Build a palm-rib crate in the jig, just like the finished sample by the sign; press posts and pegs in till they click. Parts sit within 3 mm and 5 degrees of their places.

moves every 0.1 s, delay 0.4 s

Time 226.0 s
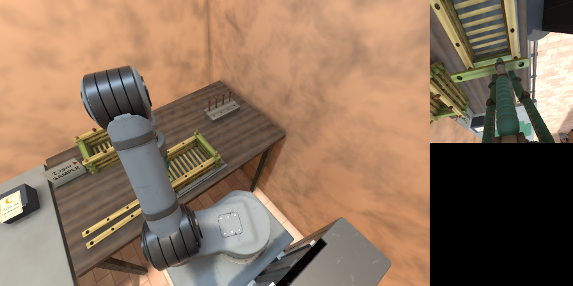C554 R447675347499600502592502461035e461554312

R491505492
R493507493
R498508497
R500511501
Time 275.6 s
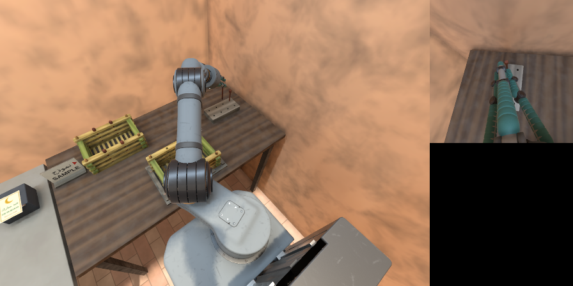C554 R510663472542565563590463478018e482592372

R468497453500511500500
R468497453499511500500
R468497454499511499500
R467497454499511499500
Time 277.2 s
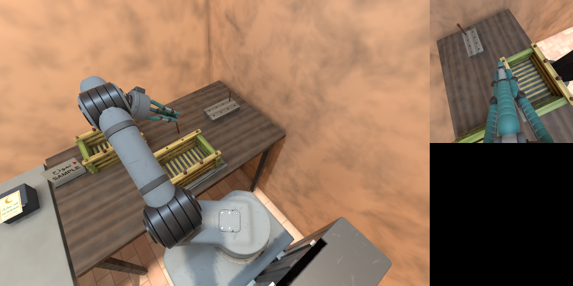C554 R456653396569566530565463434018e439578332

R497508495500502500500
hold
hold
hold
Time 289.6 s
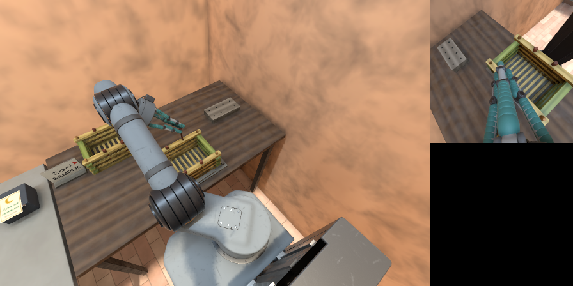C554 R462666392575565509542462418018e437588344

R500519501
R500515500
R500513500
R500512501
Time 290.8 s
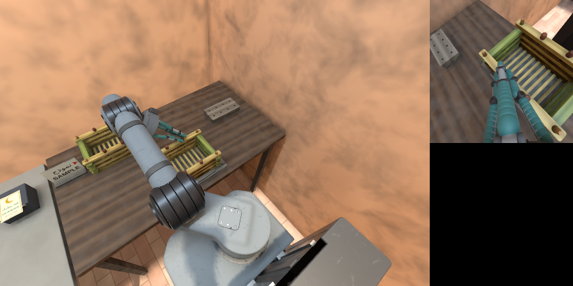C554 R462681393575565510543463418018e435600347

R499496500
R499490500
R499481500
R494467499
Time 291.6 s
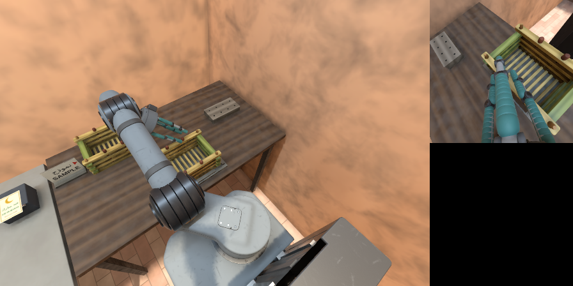C554 R462675392575565510543463418046e436596346

R487479498
R494490499
hold
hold
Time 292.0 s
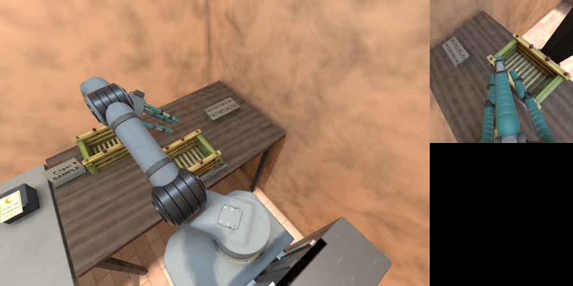C554 R453656392575565510543463418046e435586343

R500500500500500500500
hold
hold
hold
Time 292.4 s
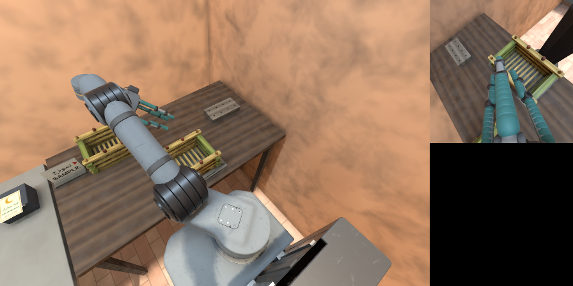C554 R451652391575565510543463418046e434586343

hold
hold
hold
hold
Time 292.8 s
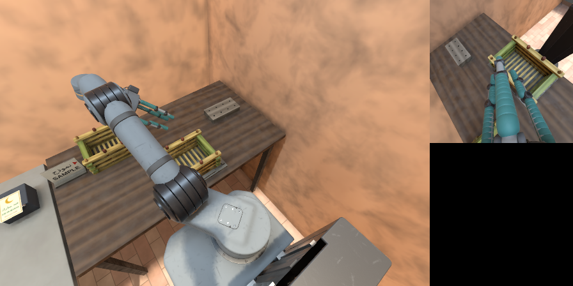C554 R451652391575565510543463418046e434585343

hold
hold
hold
hold
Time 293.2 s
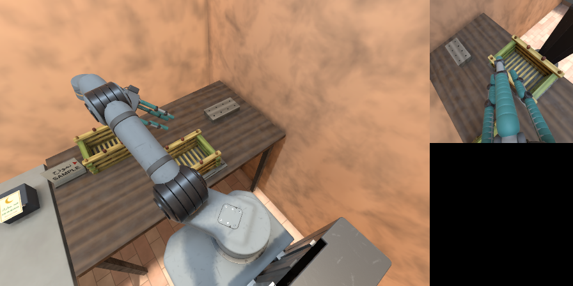C554 R451652391575565510543463418046e434586343

hold
hold
hold
hold
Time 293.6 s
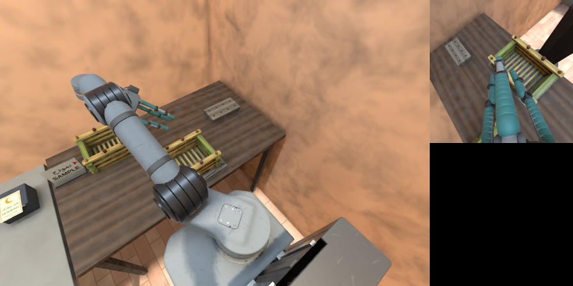C554 R451652391575565510543463418046e434586343

done
